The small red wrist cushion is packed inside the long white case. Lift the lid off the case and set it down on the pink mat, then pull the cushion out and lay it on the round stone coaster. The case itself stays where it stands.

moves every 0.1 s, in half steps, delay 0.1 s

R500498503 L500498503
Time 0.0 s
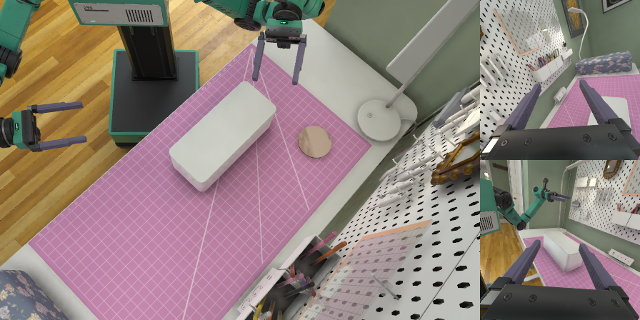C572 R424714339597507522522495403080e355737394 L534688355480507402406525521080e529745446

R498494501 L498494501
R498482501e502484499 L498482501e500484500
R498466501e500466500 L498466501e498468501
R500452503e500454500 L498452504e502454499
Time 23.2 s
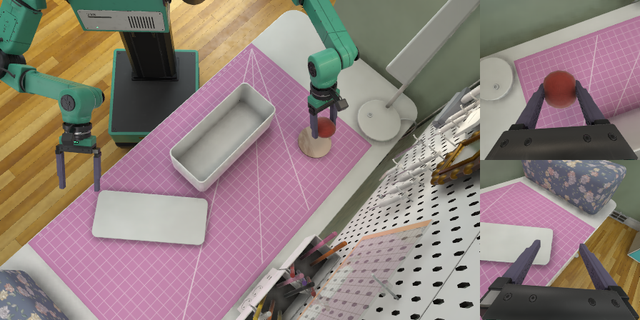C572 R412757307494559419400500507080e354741392 L584758352524589460415500448056e547701445

L494578499
L496562501
L496544501
L497528502
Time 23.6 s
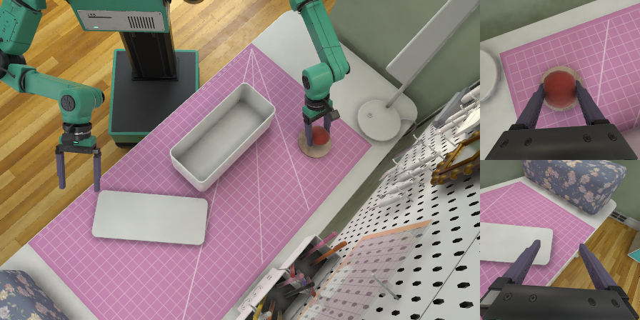C572 R412757307494559419400500507080e354741392 L584774352525588460415500448056e548703443

L497514502
hold
hold
hold
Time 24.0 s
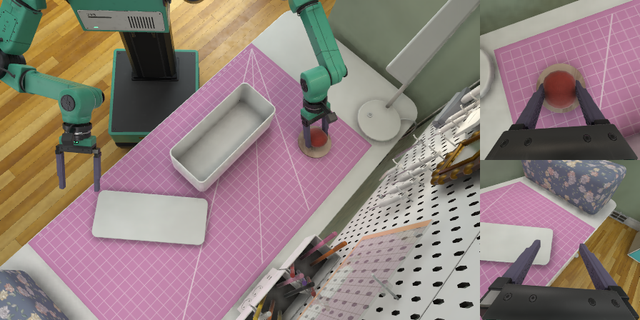C572 R412757307494559419400500507080e354741392 L584777352525588460415500448056e548703442

L498496501500500500524
hold
hold
hold
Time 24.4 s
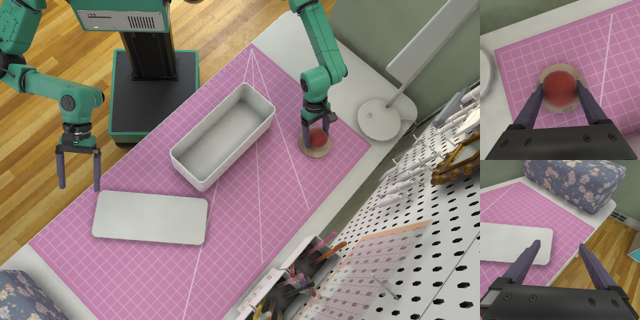C572 R412757307494559419400500508080e354741392 L584777352524588460415500448075e548703442

hold
hold
L498490504
L495474506
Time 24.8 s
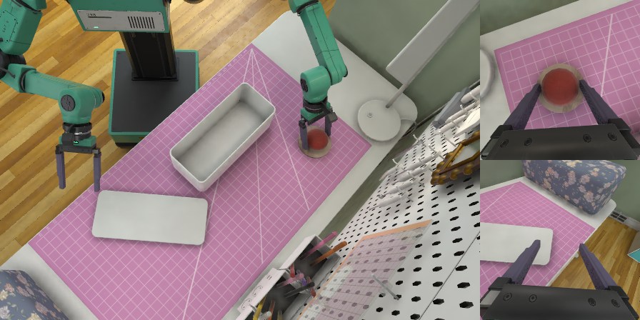C572 R412757307494559419400500507080e354741392 L584777352524588460415500448080e548703442

L492454513499500498500
L487438519495500496500
L483426527488500494500
L477420533480500490500e479470571
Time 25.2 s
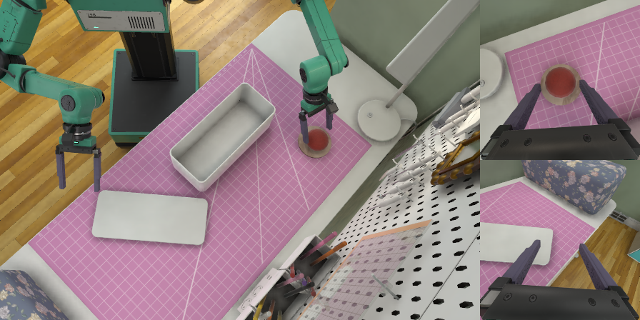C572 R412757307494559419400500508080e355741392 L582767355526587457415500447080e547700447

L477422536474500484500
L478428535473500483500
L479442530478500486500
L483458522484502492500
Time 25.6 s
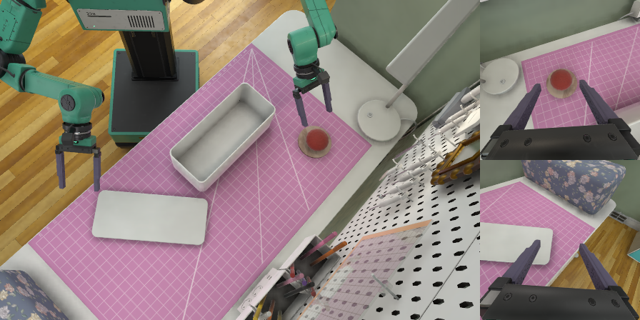C572 R411757307494559419400500508080e355741392 L577750363537573442415500447080e539692466

L491474511491502494500
L496488505496500498500
hold
hold
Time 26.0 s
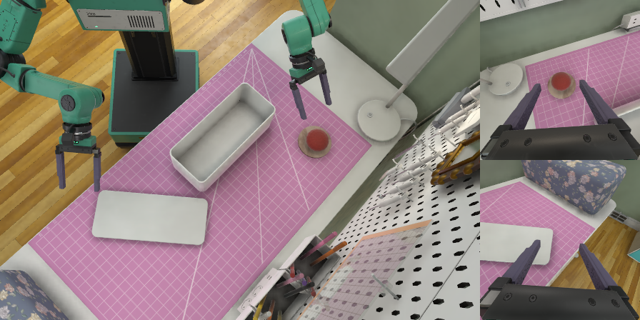C572 R412757307494559419400500508080e355741392 L576747364538569439415500447080e537691470

hold
hold
hold
hold
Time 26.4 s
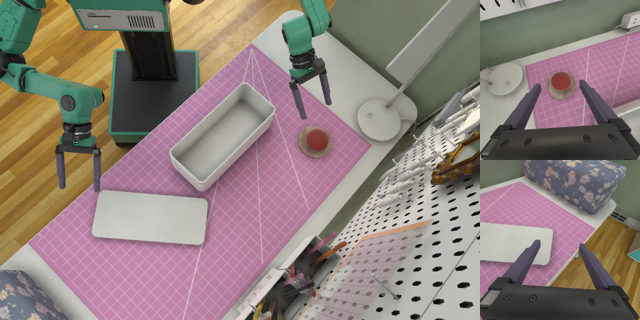C572 R412757307494559419400500507080e355741392 L576747364538569439415500447080e537691470

hold
hold
hold
hold
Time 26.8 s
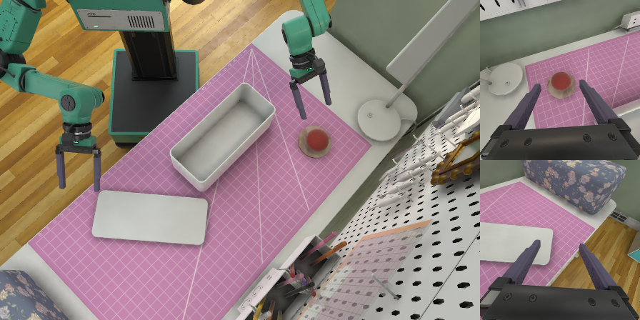C572 R412757307494559419400500507080e355741392 L576747364538569439415500447080e537691470

hold
hold
hold
hold
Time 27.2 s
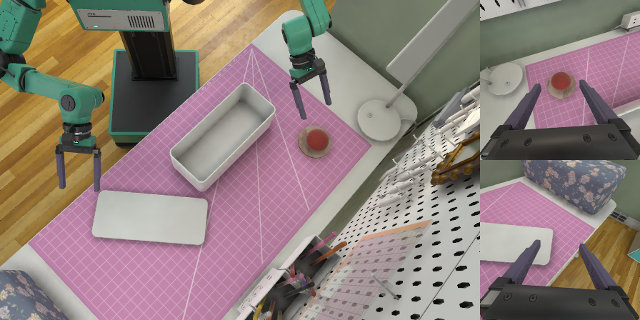C572 R412757307494559419400500507080e355741392 L576747364538569439415500447080e537691470

hold
hold
hold
hold
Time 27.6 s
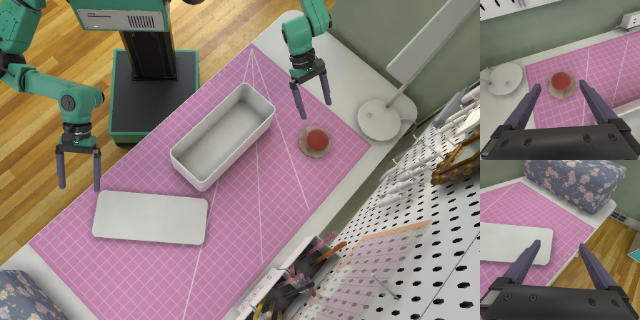C572 R412757307494559419400500507080e355741392 L576747364538569439415500447080e537691470

done
